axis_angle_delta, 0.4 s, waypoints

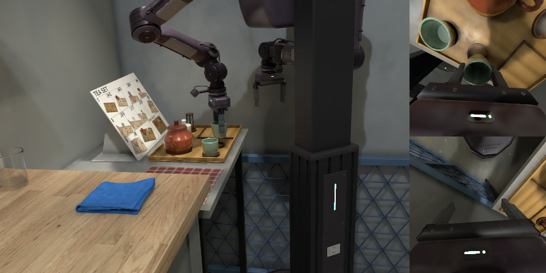R 421 -138 131, 0 0 -100, 0 100 0, 110. L 348 127 83, 0 0 -100, 99 -14 0, 59. Base. Camera -1028 701 515, 89 -33 -30, -37 -93 -7

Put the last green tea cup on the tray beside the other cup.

right position: 0.0 0.0 0.0; rotation: 0.38 -0.92 -0.05 0.1
left position: 0.1 0.1 0.0; rotation: -0.38 -0.83 -0.41 0.3; gripper: 4.9
base: 0.0 0.0 0.0
